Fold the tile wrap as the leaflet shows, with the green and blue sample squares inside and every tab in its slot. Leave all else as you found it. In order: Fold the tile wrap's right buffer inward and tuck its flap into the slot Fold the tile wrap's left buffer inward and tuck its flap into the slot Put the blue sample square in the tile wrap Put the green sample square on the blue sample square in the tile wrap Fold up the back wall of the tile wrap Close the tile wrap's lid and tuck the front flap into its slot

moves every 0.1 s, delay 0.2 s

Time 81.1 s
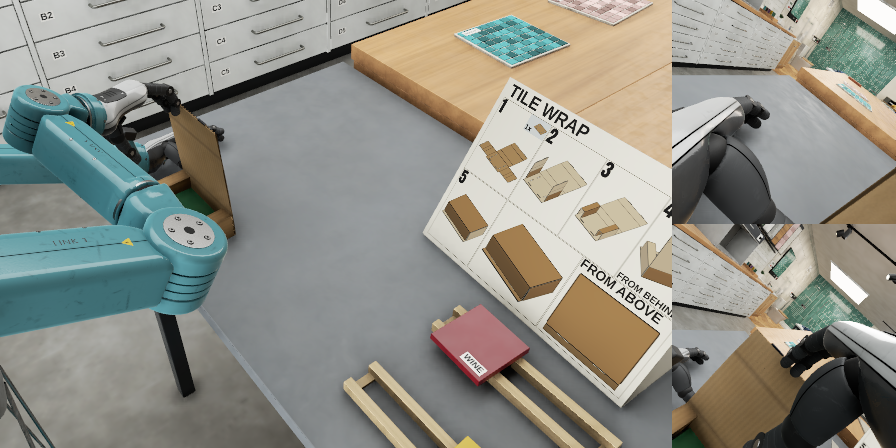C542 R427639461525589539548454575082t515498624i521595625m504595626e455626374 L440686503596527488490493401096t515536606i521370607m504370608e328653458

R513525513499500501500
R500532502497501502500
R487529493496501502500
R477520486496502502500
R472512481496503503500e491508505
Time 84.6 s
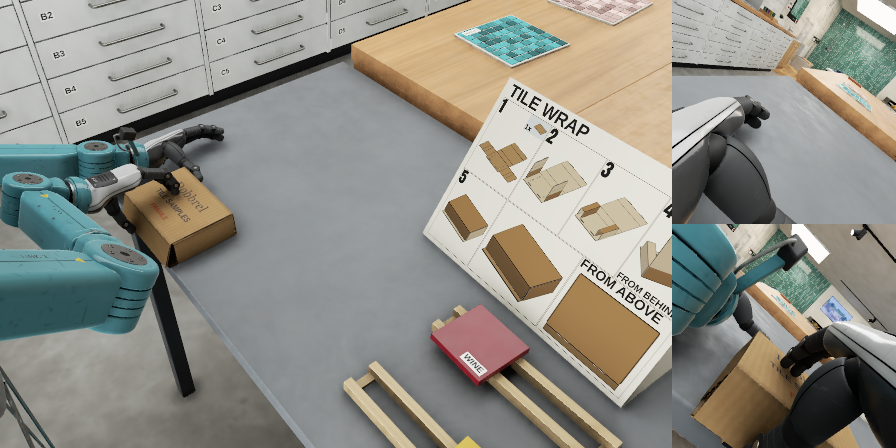C542 R418683463536589529569454555086t515495624i521595626m504595625e431643380 L440686503596527489490493401096t516534608i521370607m504370608e328653458

R505493504i500501500
R506495504500500501500t500508502m500501500 Lt498505496
R508498506500500500500t501509502 Lt497505495
R509501507t501511502 Lt497505495
R507504506501500499500t501512503 Lt497506494
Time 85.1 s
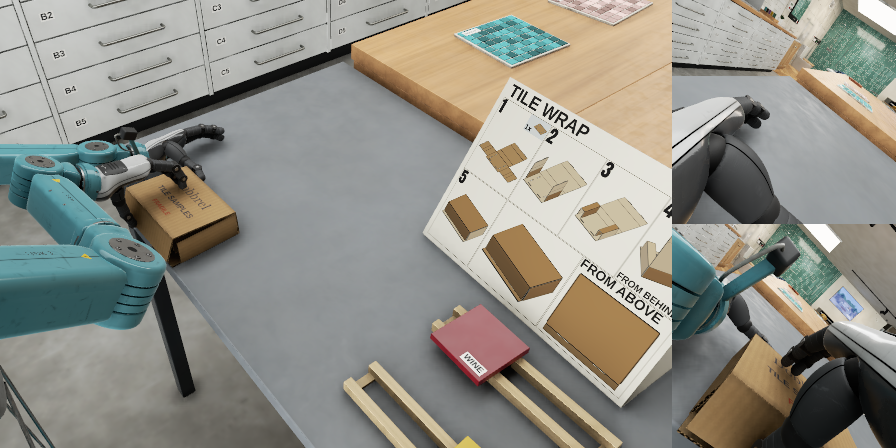C542 R420680465531591526572459557093t515489623i521598625m504597625e433642381 L441686504596527489491493401096t516534609i521370607m504370608e329653458

R505505504t500513503 Lt498507494
R503506502501500499500t501512502
R501506501501500499500 Lt499507493
R500506500t501511501 Lt502508492
R500506500m500498501 Lt500508492
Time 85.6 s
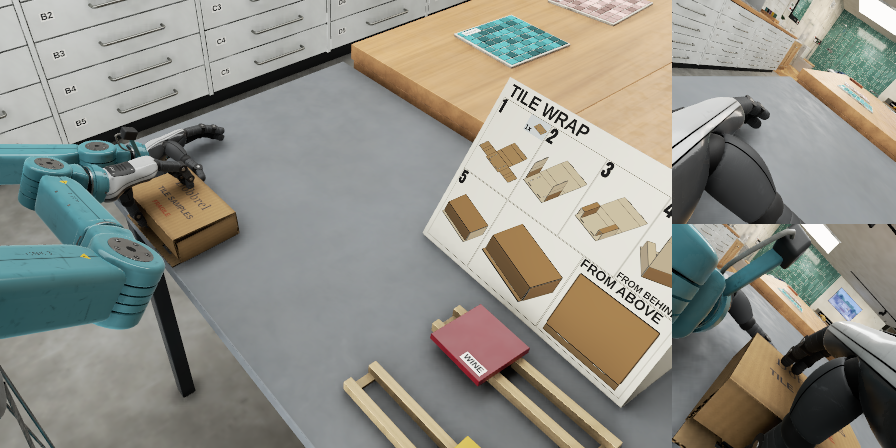C542 R422682467533591526571458556089t515495624i521598625m504599625e432642381 L441686504596527489491493401096t515534609i521370607m504370608e329653458

R501506500m500496501 Lt497508492
R501505500 Lt496508492
Ri501496500m500494501 Lt497509491
Ri501496501
Rt502505502i501499501m501496501 Lt498510491
R501506500497500504500t502500502i501503501m501500502
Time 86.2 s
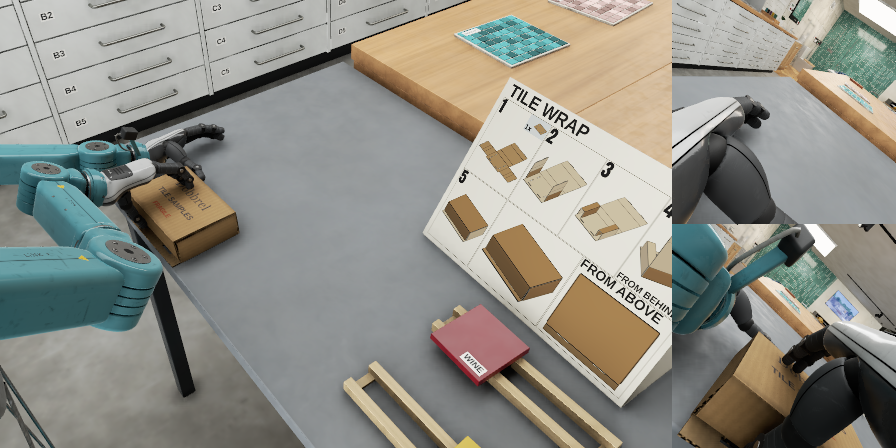C542 R421683466534590527571456556089t514497624i521600625m504602625e432642381 L441686504596527490491492401096t515534607i521370607m504370608e329653458

R500507499495500506500t502499501 Lt498510490
R499508498t502499500i500502500m501500502 Lt498510490
R499508498t501499500 Lt498511490
R499509498t500496499
R500508498t499495499i500499500 Lt498511490
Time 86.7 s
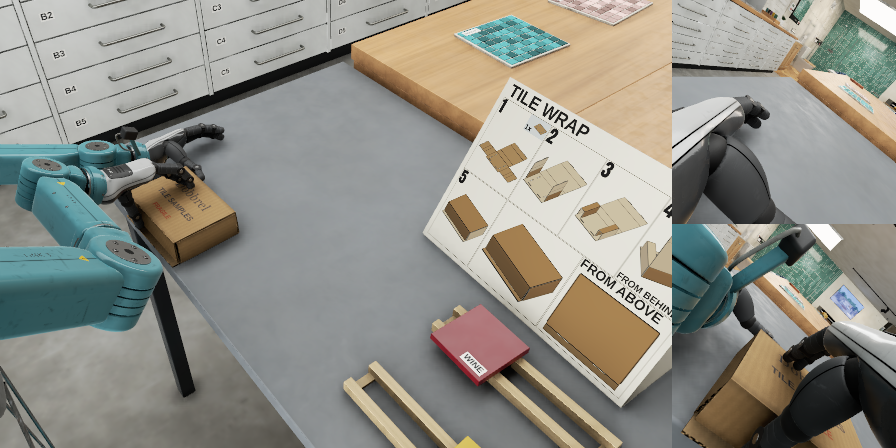C542 R421683466531592525572460557096t516495625i522605625m504607625e432642381 L441686504596527490491492401096t515535607i521370607m504370608e329653458

R500508498t499496499i500498500m501493502
Lt498511489
Rm500491502
hold
R500506498t500497499i500501500m500493501
R498502496e504498500 L500501498t498511488
R496497494i500502499 L501501500
